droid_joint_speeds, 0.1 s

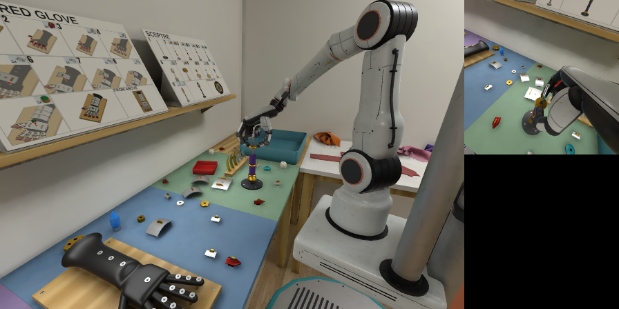R joints 35 2 119 28 74 -94, 489 -90 959, -13 35 -93, 94 35 0, 15, tips 25 40 155, 25 90 157, 9 64 90, -14 61 80, -31 59 73. Torso joints 430. Base. Camera 39 668 1281, 55 -75 -37, -81 -59 0

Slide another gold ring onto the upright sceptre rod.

[-0.01, 0.14, 0.09, 0.16, -0.19, -0.13, 1.00, -0.002, 0.017, 0.000, 0.000, -0.011, 0.001, 0.000, 0.000, 0.000, -0.008, -0.001, -0.009, -0.006, 0.000, -0.011, 0.000, 0.000, 0.000, 0.00]
